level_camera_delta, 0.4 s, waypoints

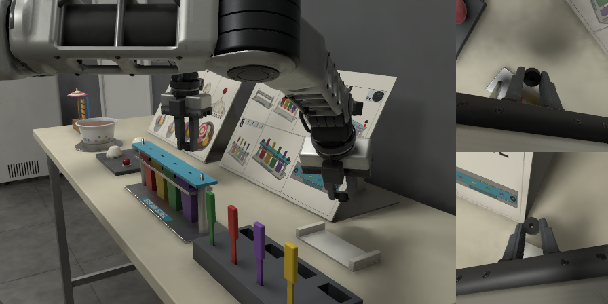R 203 303 785, 26 85 46, 91 -6 -41, 24. L -97 285 1057, 0 100 1, 86 0 -50, 25. Base. Camera 374, 0 27 96, 100 1 0

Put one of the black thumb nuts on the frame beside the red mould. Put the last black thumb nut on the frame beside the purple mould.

R406459493492442509476 L424450471499481500475 B500500500
